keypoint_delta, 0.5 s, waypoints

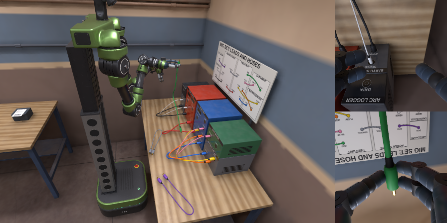R 91 428 1230, 92 9 38, -38 0 93, 12, tips 0 -14 144, 12 14 145, -12 15 146. L -21 751 1671, 35 94 0, -1 0 100, 60, tips 0 39 137, 12 -38 138, -12 -38 138. Base. Camera 1061, 2 56 83, 100 -4 0

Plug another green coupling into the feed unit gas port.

R504484501498495505508495484t500509497i500493498m500492498 L500500500500500495500500504t500499500i500501500m500501500 B500500500
